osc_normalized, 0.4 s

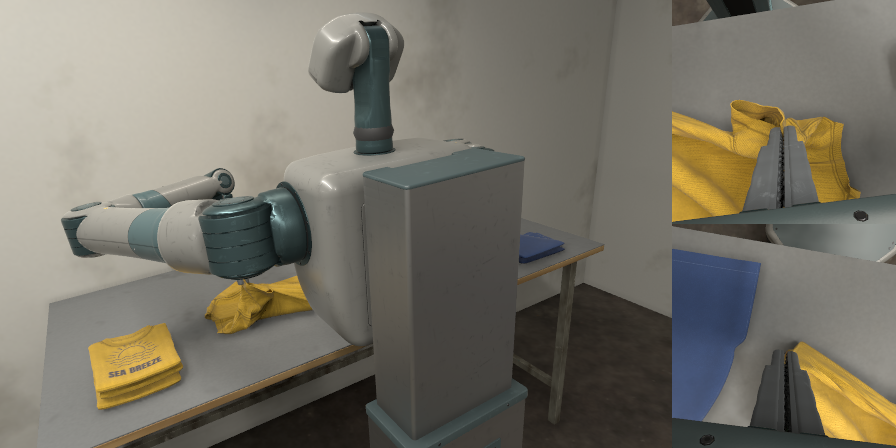R 398 -166 116, -1 1 -100, 1 100 1, 2. L 511 129 133, -38 0 -93, 1 100 0, 3. Base. Camera -577 422 665, 83 -44 -34, -49 -87 -8

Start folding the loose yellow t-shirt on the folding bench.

[0.175, 0.008, -0.150, 0.004, 0.210, 0.003, 0.97, 0.000, 0.000, 0.000, 0.000, 0.000, 0.000, 0.99, 0.000, 0.000, 0.000]
